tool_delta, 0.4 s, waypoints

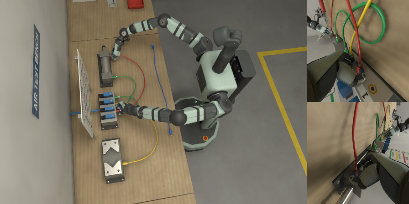R -215 1483 997, -70 72 1, 16 18 -97, 4, tips 17 26 91, 15 49 93, 5 37 53, -8 37 47. L -145 1484 572, -65 72 -24, 16 -17 -97, 4, tips 18 -27 91, 15 -50 92, 6 -38 53, -9 -36 47. Base. Camera 1522, 6 92 40, 100 -6 0

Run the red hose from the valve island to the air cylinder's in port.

R503501497500500501496t500521487i504480485m500499502r500499501 L503501497500501500496t499478486i504520486m500499499r500500500
